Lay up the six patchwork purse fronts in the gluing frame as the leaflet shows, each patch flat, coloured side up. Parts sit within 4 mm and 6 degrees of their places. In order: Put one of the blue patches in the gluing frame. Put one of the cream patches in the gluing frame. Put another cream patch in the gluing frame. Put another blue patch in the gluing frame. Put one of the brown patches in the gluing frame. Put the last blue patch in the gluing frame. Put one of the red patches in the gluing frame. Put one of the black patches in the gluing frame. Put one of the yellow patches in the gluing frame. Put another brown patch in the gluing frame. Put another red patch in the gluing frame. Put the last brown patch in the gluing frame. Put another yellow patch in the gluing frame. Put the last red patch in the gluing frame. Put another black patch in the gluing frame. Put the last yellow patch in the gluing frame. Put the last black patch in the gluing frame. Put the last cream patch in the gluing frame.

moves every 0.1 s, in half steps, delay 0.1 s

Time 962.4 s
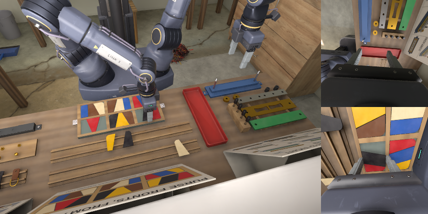C550 R493668383500600500474500597067e432560382 L575614405500600500526500403075e536545472

hold
hold
hold
hold
hold
hold
hold
hold
R498500501
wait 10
R497498499
R497498499500498500500
hold
hold
hold
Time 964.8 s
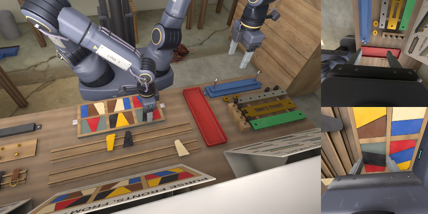C550 R493668382500600500474500596067e432560382 L575614405500600500526500403075e536545472

R498500501
hold
hold
hold
hold
R498498501500500500507
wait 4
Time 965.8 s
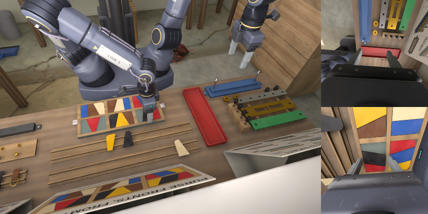C550 R493668382500600500474500596074e432560382 L575614405500600500526500403075e536545472

hold
R498494501
R498488501499500498460
R494484502499500498460
R489486502500500500460
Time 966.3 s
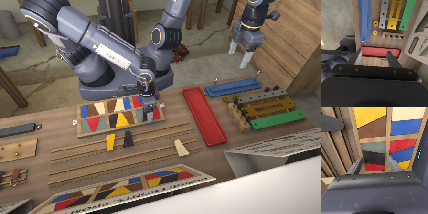C550 R492667382500600500473500596074e431560383 L575614405500600500526500403075e536545472

R482490502
R477494501
R472496501498500501460
R472498501498500501462
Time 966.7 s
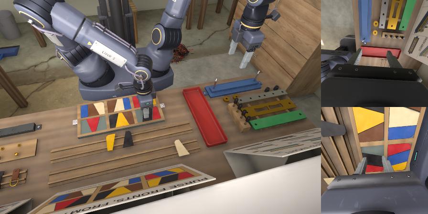C550 R489665382500600500473500596038e428558384 L575614405500600500526500403075e536545472

R475502502
R477504501
R484506501
R489506502
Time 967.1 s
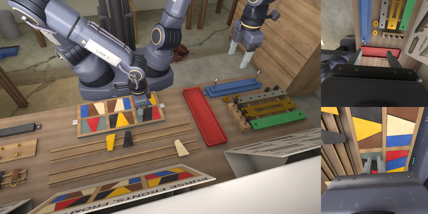C550 R484666382500600499473500596008e425557385 L575614405500600500526500403075e536545472

R494508502
R496508500
R498508501
R498508501
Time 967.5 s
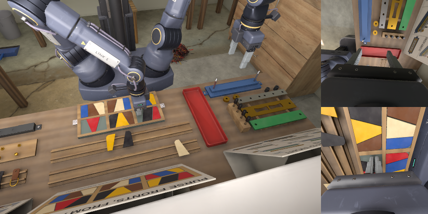C550 R483668382500600500473500596004e425557384 L575614405500600500526500403075e536545472

R498506501
R498504501
hold
hold
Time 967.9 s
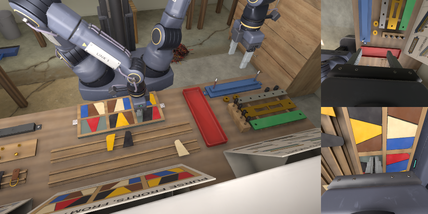C550 R483669382500600500473500596004e425558384 L575614405500600500526500403075e536545472

hold
R501498502
R504498502
R504500502
R504500502
hold
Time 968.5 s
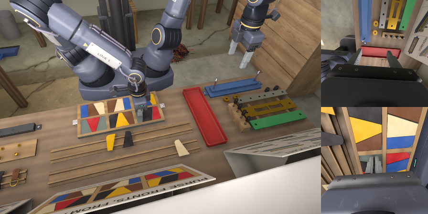C550 R484669383500600500473500596004e426558384 L575614405500600500526500403075e536545472

R501498502
R501498502
hold
hold
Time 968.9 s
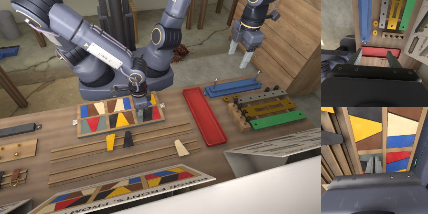C550 R485669383500600500473500596004e427558384 L575614405500600500526500403075e536545472

hold
R499498506
R499498510
R498498511
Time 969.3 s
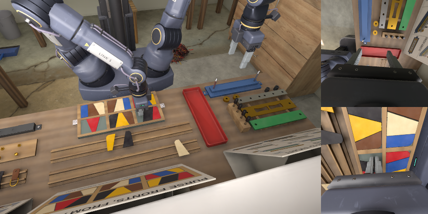C550 R485669383500600500473500596004e427558384 L575614405500600500526500403075e536545472

R499498510
R500500507
hold
hold
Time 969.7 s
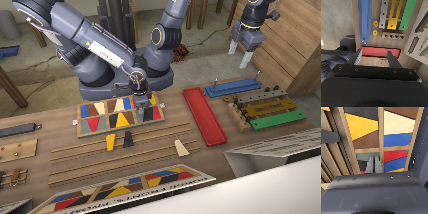C550 R485669385500600500473500596004e427557384 L575614405500600500526500403075e536545472

hold
R497496502
R497492502
R496488500
R497484499500500500540
R498478497500500500540
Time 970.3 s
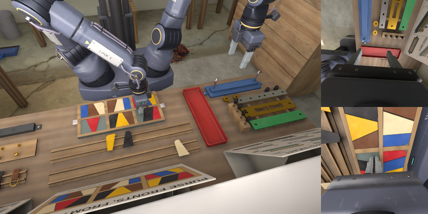C550 R485668385500600500473500596004e426557385 L575614405500600500526500403075e536545472

R497474495500500500540
R486474483500500500540
R475480468500500500540
R464488452500502500540
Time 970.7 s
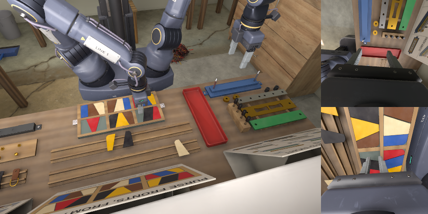C550 R484663383500600500473500596030e423555386 L575614405500600500526500403075e536545472

R456494438500502500531
R450500430
R446500423
R444500424
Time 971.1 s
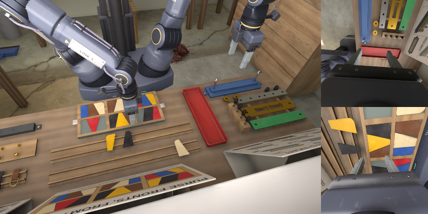C550 R475662371500600500474500597069e415556385 L575614405500600500526500403075e536545472

R443500425
R448500434
R454502444
R464510454
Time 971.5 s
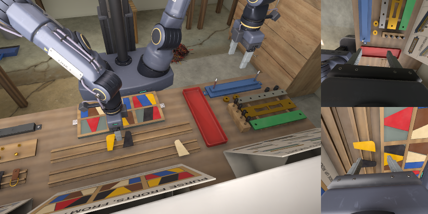C550 R464662356500600500474500597074e407558383 L575614405500600500526500403075e536545472

R474516467
R485520481
R493520493
R497518499
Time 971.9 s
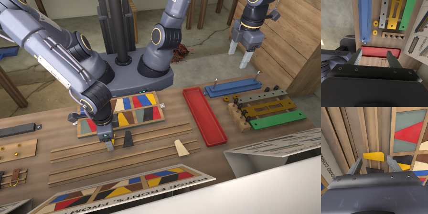C550 R459665348500600500474500597074e405560381 L575614405500600500526500403075e536545472

R499516503
R501512502
R499510503
hold
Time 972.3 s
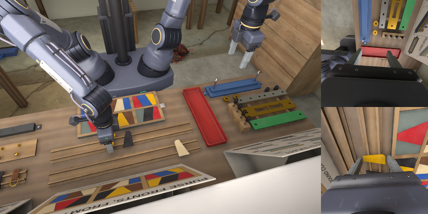C550 R459668348500600500474500597074e406561379 L575614405500600500526500403075e536545472

hold
hold
R500500500499500498490
hold
hold
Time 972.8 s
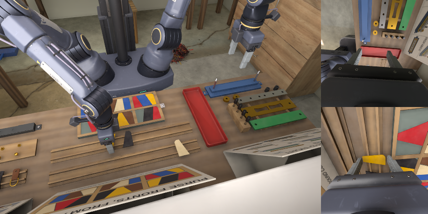C550 R459669348500600500474500597074e406561379 L575614405500600500526500403075e536545472

R498498501
hold
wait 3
R499488503
R499476503
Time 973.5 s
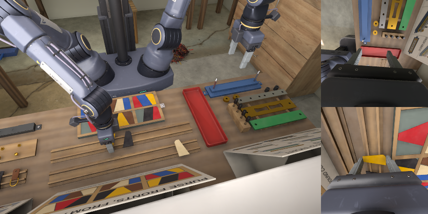C550 R459669348500600499474501597067e406561379 L575614405500600500526500403075e536545472

R500470504
R505468511
R515472524
R526476538
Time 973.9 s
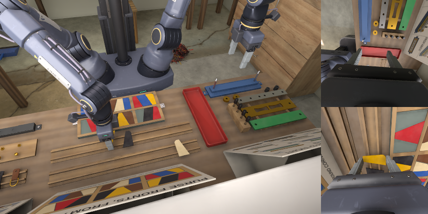C550 R459664349500600499474501597067e404559382 L575614405500600500526500403075e536545472

R540486555
R552492566
R558496577
R557498575e538498500
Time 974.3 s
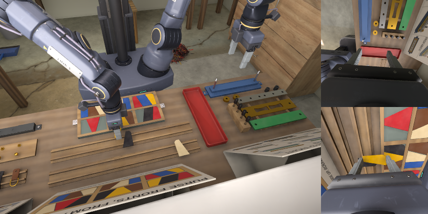C550 R467661359500600499474501597067e408556384 L575614405500600500526500403075e536545472

R556502576
R550506568
R544512557
R532516543502500499500
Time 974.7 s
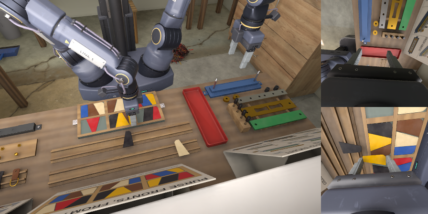C550 R479661374500600499474501597067e417556385 L575614405500600500526500403075e536545472

R519520526
R510520512 L498498501
R502518503
R501514502
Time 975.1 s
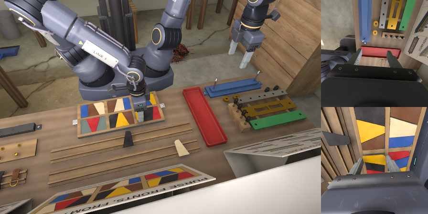C550 R484665380500600500474500597067e423557384 L575614405500600500526500403075e536545472

R498512501
R498508501
hold
R498500501
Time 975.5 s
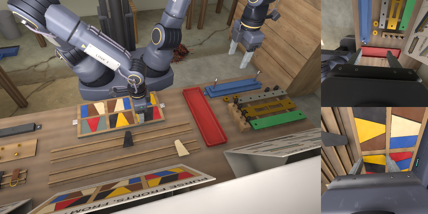C550 R484668380500600500474500597067e425558383 L575614405500600500526500403075e536545472

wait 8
R498500501500500500507
hold
hold
hold
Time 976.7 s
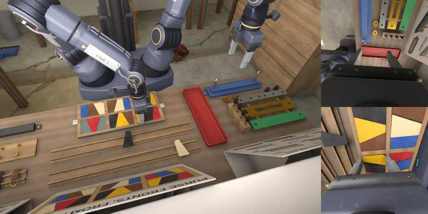C550 R484668380500600500474500597074e425558383 L575614405500600500526500403075e536545472

hold
hold
R498490501
R498480501
R498474497
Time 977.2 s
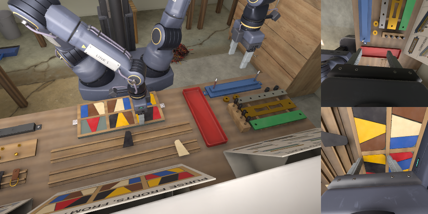C550 R484668380500600500474500597074e425558383 L575614405500600500526500403075e536545472

R495474489
R490476473
R484480456
R477488439
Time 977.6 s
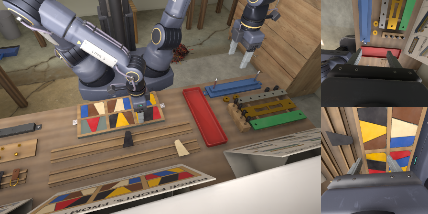C550 R484663378500600500474500597074e421557384 L575614405500600500526500403075e536545472

R473496425
R472500423
R474504429
R476510440
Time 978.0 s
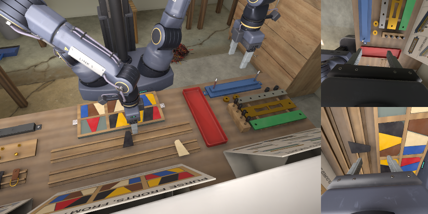C550 R479662363500600500474500597074e416559381 L575614405500600500526500403075e536545472

R481516452
R490518473
R495520489
R497518499
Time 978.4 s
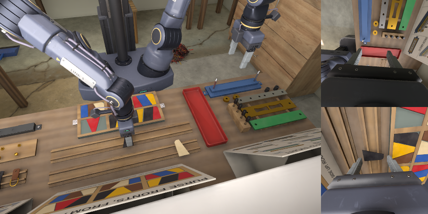C550 R475665353500600500474500597074e415562377 L575614405500600500526500403075e536545472

R498516501
R498514501
R498510501
R498504501
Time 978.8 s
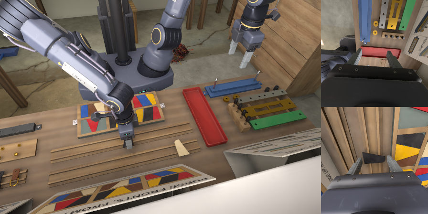C550 R475668352500600500474500597074e416563376 L575614405500600500526500403075e536545472

hold
hold
R498500501500500500490
hold
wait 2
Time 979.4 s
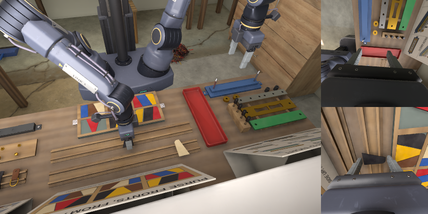C550 R475669352500600500474500597074e416564375 L575614405500600500526500403075e536545472

hold
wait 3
R500488500
R501476502
R498468504
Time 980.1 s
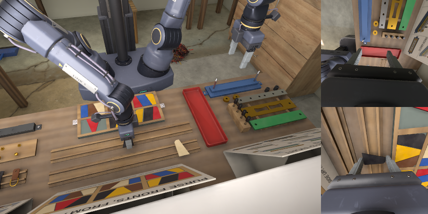C550 R475669352500600500474500597067e416564375 L575614405500600500526500403075e536545472

R488468508
R471472518
R453478527
R437484538
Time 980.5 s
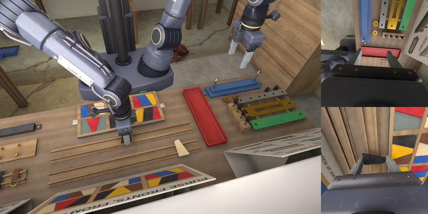C550 R472662354500600500474500597067e412560379 L575614405500600500526500403075e536545472

R426490545
R420500549
R421508548500500500500
R433514540
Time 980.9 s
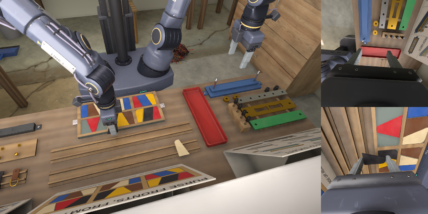C550 R458661363500600500474500597067e402554389 L575614405500600500526500403075e536545472

R443516534
R464518521
R481520512
R493518504
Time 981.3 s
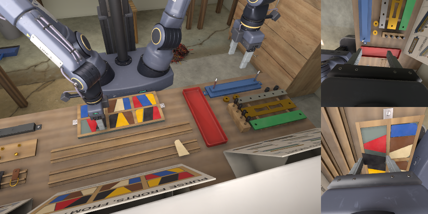C550 R447664369500600500474500597067e396552395 L575614405500600500526500403075e536545472

R499514503
R499510503
R499508503
R498506501
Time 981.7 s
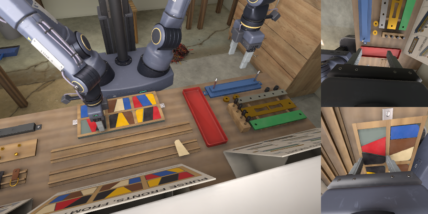C550 R446667370500600500474500597067e397553393 L575614405500600500526500403075e536545472

R500504500
hold
hold
hold
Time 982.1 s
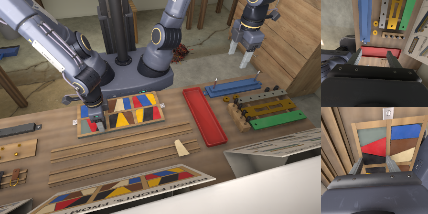C550 R446668370500600500474500597067e397553392 L575614405500600500526500403075e536545472

hold
hold
hold
hold
hold
hold
hold
R499500503
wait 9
R498498501500500500514
R498498501500500500507
hold
hold
hold
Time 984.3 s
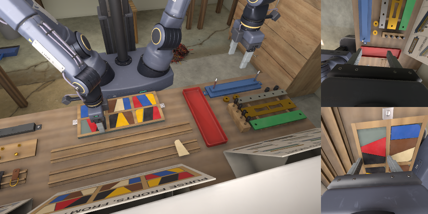C550 R446668370500600500474500597074e397553392 L575614405500600500526500403075e536545472

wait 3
R498490501
R498482501
R503474501
R506474501
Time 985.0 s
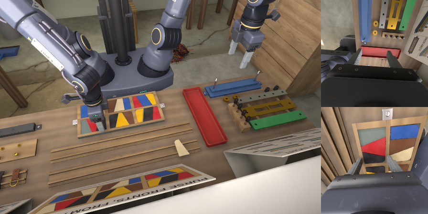C550 R446667370500600500474500597074e397552394 L575614405500600500526500403075e536545472

R514476496
R522482493
R536490489
R546496487
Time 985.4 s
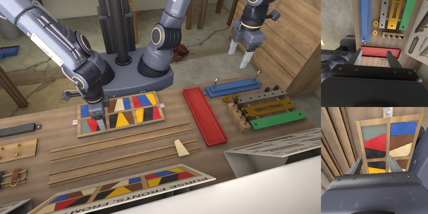C550 R449662369500600500474500597074e397551395 L575614405500600500526500403075e536545472

R557498482
R568498480
R580496477
R590498473
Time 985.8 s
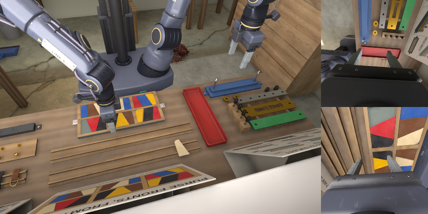C550 R461661365500600500474500597074e404554388 L575614405500600500526500403075e536545472

R594500468
R594500468
R594500468
R592500470e568540466
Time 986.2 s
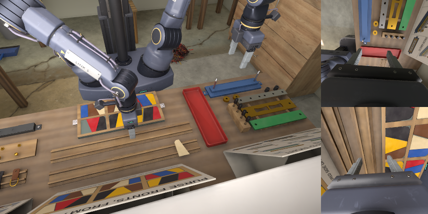C550 R480661359500600500474500597074e418560379 L575614405500600500526500403075e536545472

R592500470
R592498470
R592498470
R586498471
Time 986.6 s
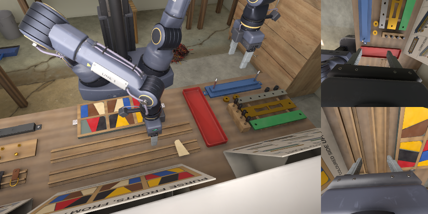C550 R500662352500600500474499597074e433569373 L575614405500600500526500403075e536545472

R578498476
R568498480
R554500484
R544504486
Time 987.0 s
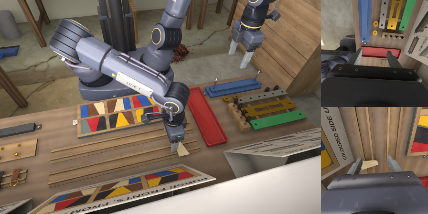C550 R516661346500600500474499597074e447577372 L575614405500600500526500403075e536545472

R532510491
R522516493
R512520497
R504520500
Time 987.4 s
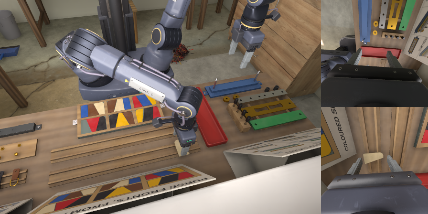C550 R524664344500600500474500597074e454583372 L575614405500600500526500403075e536545472

R498518501
R497516499
R497512499
R497508499
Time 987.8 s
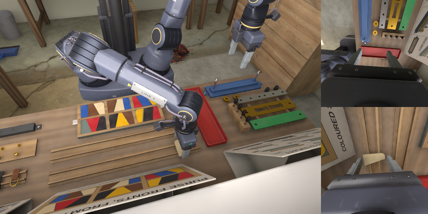C550 R525668344500600500474500597074e455585371 L575614405500600500526500403075e536545472

R496504500
R497502499
R498500501
hold
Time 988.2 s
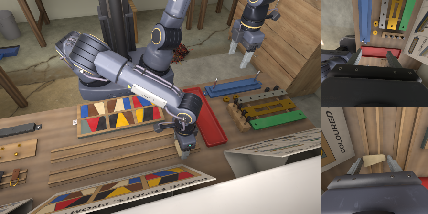C550 R525669343500600500474500597074e455586371 L575614405500600500526500403075e536545472

hold
hold
R498498501500500500490
hold
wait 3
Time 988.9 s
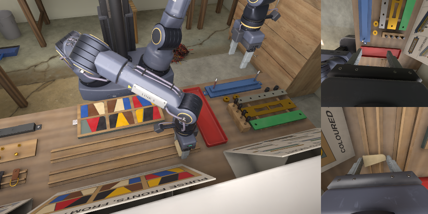C550 R525669344500600500474500597068e455586371 L575614405500600500526500403075e536545472

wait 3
R497488502
R497478502
R497468502
R494468502
